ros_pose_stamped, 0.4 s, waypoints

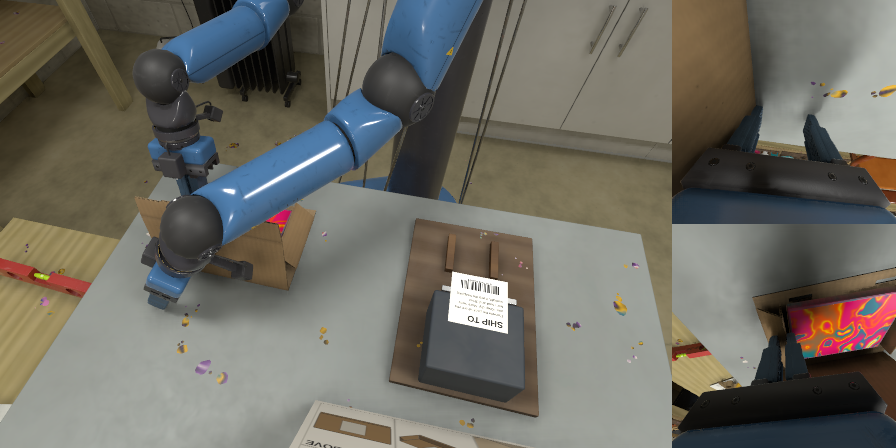R 498 9 821, 17 21 -96, -62 78 6, 11. L 611 112 799, 31 -40 -86, 79 61 0, 58. Base. Camera 572 533 1385, -34 -47 -81, -79 62 -3
right_pose: {position: {x: 0.4976, y: 0.0092, z: 0.8215}, orientation: {x: -0.324, y: 0.936, z: 0.071, w: 0.113}}
right_gripper: {position: 0.0110}
left_pose: {position: {x: 0.6106, y: 0.1115, z: 0.7994}, orientation: {x: 0.427, y: 0.866, z: -0.114, w: 0.234}}
left_gripper: {position: 0.0582}
base: {forward: 0.0000, left: 0.0000, turn_left: 0.000}

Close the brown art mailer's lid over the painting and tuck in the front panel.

right_pose: {position: {x: 0.4969, y: 0.0109, z: 0.8085}, orientation: {x: -0.323, y: 0.937, z: 0.077, w: 0.110}}
right_gripper: {position: 0.0079}
left_pose: {position: {x: 0.6062, y: 0.1060, z: 0.8024}, orientation: {x: 0.427, y: 0.867, z: -0.114, w: 0.232}}
left_gripper: {position: 0.0597}
base: {forward: 0.0001, left: 0.0001, turn_left: 0.000}
